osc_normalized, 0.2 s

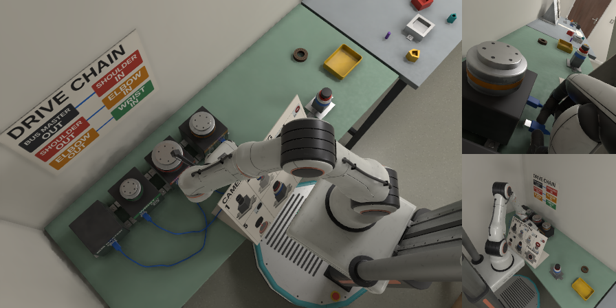R 513 82 32, 21 -11 -97, -23 -97 5, 3, tips 25 49 154, 26 81 157, 9 64 89, -14 61 80, -31 59 73. Base. Camera 233 398 1245, 20 -27 -94, -82 -57 -1

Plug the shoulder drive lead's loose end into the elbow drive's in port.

[0.039, -0.002, -0.003, -0.021, 0.004, 0.023, 1.00, 0.000, 0.000, 0.000, 0.000, 0.000, 0.000, 0.000, 0.000, 0.000, 0.000, 0.000, 0.000, 0.000, 0.000, 0.000, 0.000, 0.000, 0.000]
